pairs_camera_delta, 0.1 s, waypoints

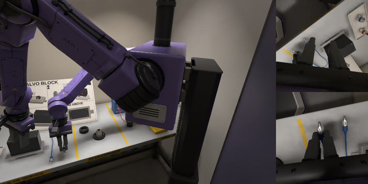R -361 268 767, 2 97 24, -91 11 -40, 12. L -449 187 603, -27 84 47, -91 -39 17, 32. Base. Camera 627, 5 -91 -41

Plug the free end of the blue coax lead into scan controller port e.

R: position x=+3 y=-36 z=-10 rotation rx=-2.6 ry=+0.6 rz=+0.9 grip=-12 | L: position x=+4 y=+4 z=+10 rotation rx=-0.3 ry=-2.3 rz=-3.0 | base forward=+0 left=+0 turn_left=+0.0
